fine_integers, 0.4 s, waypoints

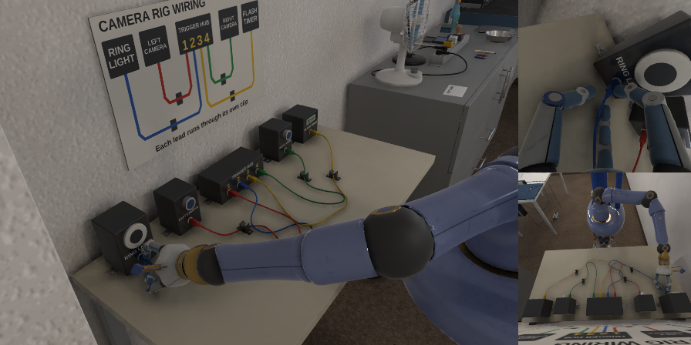R 676 383 807, 86 -1 -52, 25 -87 43, 31, tips 0 -23 146, 21 12 146, -20 12 146. Base. Camera 72 730 1456, 53 -66 -54, -80 -60 -5
67649,38262,80703,24462,6468,13777,3121,0,-2347,14621,2098,1238,14627,-1961,1197,14618,0,0,0

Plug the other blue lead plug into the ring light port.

67827,38284,80432,24460,6444,13754,2930,0,-2153,14616,1832,1070,14630,-1835,1053,14619,-11,0,3
